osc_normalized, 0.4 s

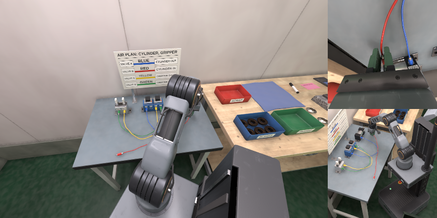R 56 -525 76, 2 -6 -100, 96 29 0, 13. Base. Head -65 46. Camera -26 93 722, 29 -63 -72, -91 -42 0

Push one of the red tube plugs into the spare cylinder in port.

[0.042, -0.273, -0.132, -0.013, 0.003, 0.374, 1.00, 0.000, 0.000, 0.000, 0.000, 0.000]
